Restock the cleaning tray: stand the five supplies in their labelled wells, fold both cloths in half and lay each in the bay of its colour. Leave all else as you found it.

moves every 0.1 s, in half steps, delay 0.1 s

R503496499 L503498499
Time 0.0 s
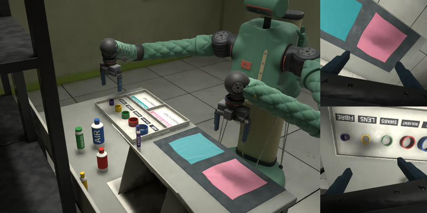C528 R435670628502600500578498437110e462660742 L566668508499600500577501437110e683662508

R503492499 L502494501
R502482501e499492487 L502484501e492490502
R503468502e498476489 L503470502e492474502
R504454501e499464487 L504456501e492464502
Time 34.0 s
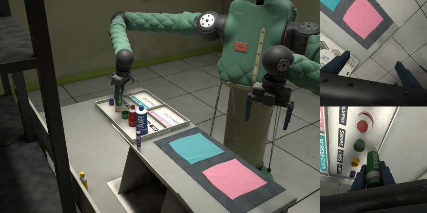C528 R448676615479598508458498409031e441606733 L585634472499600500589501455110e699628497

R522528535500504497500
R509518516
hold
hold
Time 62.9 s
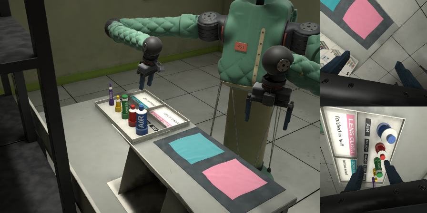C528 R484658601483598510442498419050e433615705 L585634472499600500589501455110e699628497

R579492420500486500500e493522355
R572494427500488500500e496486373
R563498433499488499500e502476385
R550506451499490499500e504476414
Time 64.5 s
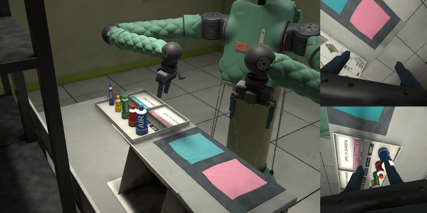C528 R502659587482598508447497416050e436614683 L569634476499600500584501446110e685628489

B498518429
B498519427
B498519427
B498517434
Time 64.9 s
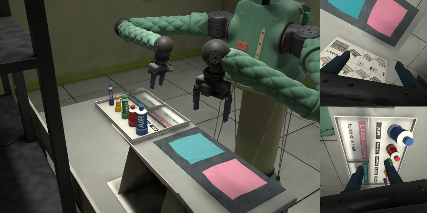C528 R495659612485598512430497428050e450614719 L537634489499600501571501430110e653628479

B498515441
B498512453
B499508467
B499504482
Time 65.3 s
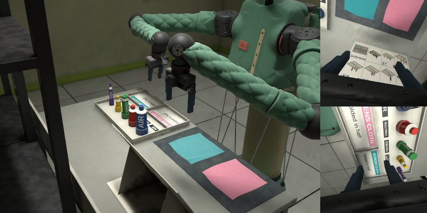C528 R493659633487598514419497441050e466614746 L514634505499600501558501419110e626628475

hold
hold
hold
R515502480498500499500 L518508497499508502494e515488492
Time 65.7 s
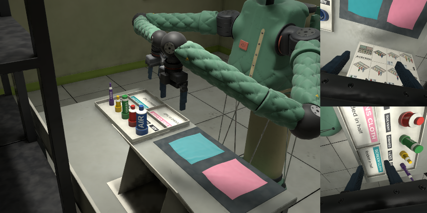C528 R493659637487598514417497444050e470614751 L510634508499600501556501417110e621628475

R529506455496500499500 L532520491499518502485e541476482
R544512428495500496500 L549530484499526502500e565466475
R556516411495502496500 L559536481499532504485e576460474
R565520403493502496500 L568542478499536504500e588456474
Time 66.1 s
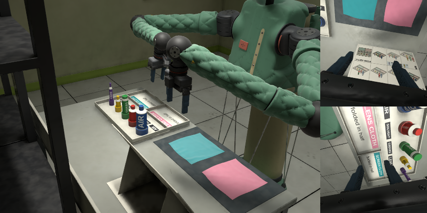C528 R497661629489599512417497444050e467616742 L515638507498600500546501411095e630623471

R567518404493502496500 L570544478501538504489e588474480
R565518407493502496500 L570544478501538504500e581500488
R566520406491502495500 L567546480499538504490
R566520406491500495500 L566546483499538504500
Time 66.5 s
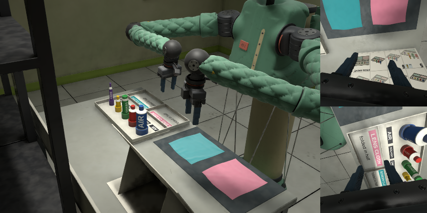C528 R511666609492599508416498445050e462622717 L529648502495600500520501402074e651617467

R566520406491500495500 L565548487501536504490
R563522407491502495500 L567546488501536504500
R560522412491502495500 L565542487501538504496
R562520413491502495500 L565544487501538504500
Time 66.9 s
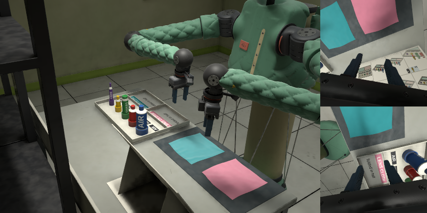C528 R525670588496600503416498446050e463629694 L543659499492600502493501400054e669620467

R563520413491502495500 L563546487501536503500
R564520411493500496500e522524400 L564548485501536503500
R560522410491500495500 L562548484501538503500
R558524411491502495500 L564548485501538504500
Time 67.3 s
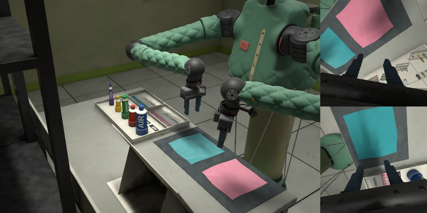C528 R539675569499600498415498447050e467635672 L557669496491599505465501406050e687621469

R558526411491502495500 L564548489501536504500
R560530406491502495500 L564550489503536503500
R559536401491502495500 L565552487503538503500
R558538405491502495500 L563556487503538503500
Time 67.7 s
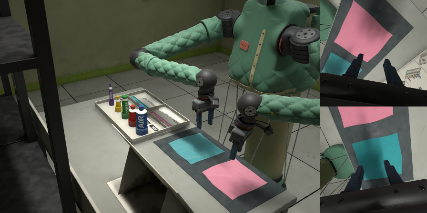C528 R552682549503600492414499448050e475641653 L571680493490599509441501419050e703619472

R560540410491500495500 L561558488501538503500
R558540418490500497500 L550558489502536501500
R550540428492502498500 L539556489504532501500
R535538450492502498500 L525548495504524501500
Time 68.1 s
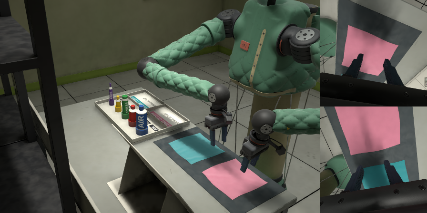C528 R565691529506599487414499449050e485648637 L584693490491599513421501439050e714617476

R519536474 L515534499501516503500
R506520494496500499500 L505514504499510502500
L503502505498504499500e489502496
L501496504e487502496
